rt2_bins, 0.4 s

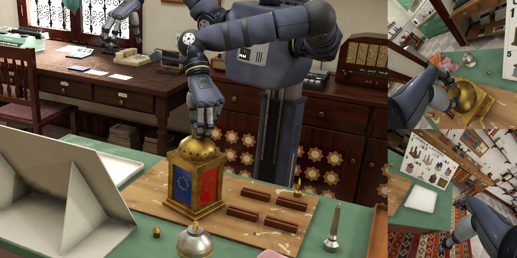R 474 -243 1155, 0 0 -100, 100 0 0, 96, tips 15 -12 123, 21 106 124, 4 106 125, -13 107 122, -28 104 102. L 606 212 1022, 1 -1 -100, -40 -92 0, 24, tips 16 -27 124, 24 -66 125, 6 -66 125, -10 -42 56, -22 -41 51. Base. Camera 1367 899 1433, -68 -63 -37, -69 72 4

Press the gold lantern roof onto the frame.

0 128 128 128 128 128 128 0 128 128 128 128 128 128 128 128 128 128 128 128 128 128 128 128 127 125 128 128 128 230 128 128 128 128 128 128 128 128 128 128 128 128 128 128 128 128 128 128
